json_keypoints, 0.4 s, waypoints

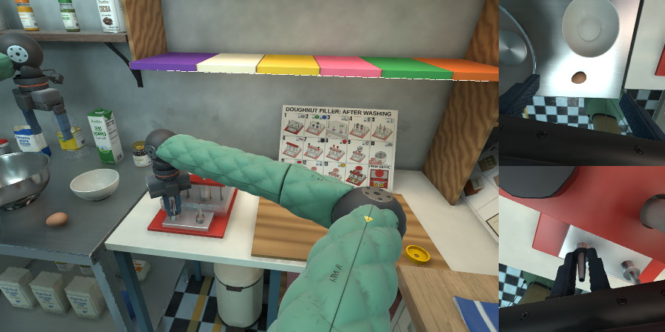R 708 116 59, 0 0 -100, 73 -68 0, 17. L 674 458 270, 0 0 -100, 0 -100 0, 110. Base. Camera 202 -290 551, 83 28 -49, 32 -95 1
{"right": {"points": [708.0, 116.0, 178.9, 694.4, 128.5, 58.9, 721.4, 103.4, 58.9]}, "left": {"points": [673.9, 458.3, 389.5, 673.7, 393.3, 269.5, 673.6, 523.3, 269.5]}, "base": [0.0, 0.0, 0.000]}

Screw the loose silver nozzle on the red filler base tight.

{"right": {"points": [708.6, 115.3, 180.6, 700.4, 120.8, 60.6, 716.6, 109.1, 60.6]}, "left": {"points": [674.1, 458.6, 389.9, 674.1, 393.8, 269.8, 674.0, 523.8, 270.0]}, "base": [0.1, -0.4, 0.000]}
